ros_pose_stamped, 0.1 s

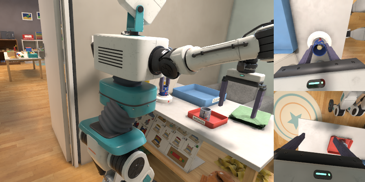R 300 -420 163, 0 0 -100, 14 99 0, 128. L 471 89 84, 0 0 -100, -100 0 0, 55. Base. Camera -518 -610 460, 68 66 -32, 71 -70 5
right_pose: {position: {x: 0.3003, y: -0.4197, z: 0.1632}, orientation: {x: -0.072, y: -0.997, z: -0.001, w: 0.002}}
right_gripper: {position: 0.1280}
left_pose: {position: {x: 0.4713, y: 0.0887, z: 0.0836}, orientation: {x: 0.706, y: -0.708, z: 0.000, w: 0.002}}
left_gripper: {position: 0.0548}
base: {forward: 0.0000, left: 0.0000, turn_left: 0.000}

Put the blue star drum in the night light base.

right_pose: {position: {x: 0.3005, y: -0.4197, z: 0.1631}, orientation: {x: -0.072, y: -0.997, z: -0.001, w: 0.002}}
left_gripper: {position: 0.0718}
